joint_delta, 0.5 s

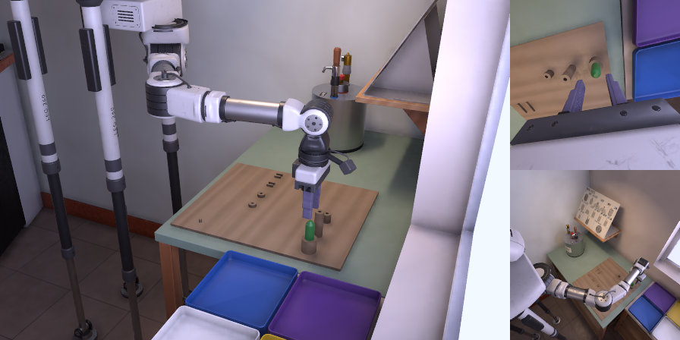R joints 63 91 -91 72 -89 90 9, 795 -284 126, 0 0 -100, 0 -100 0, 40. Torso joints 666. Base. Camera 1095 -1257 741, -37 81 -46, 91 41 0

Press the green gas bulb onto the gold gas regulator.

R497470477493479468497500
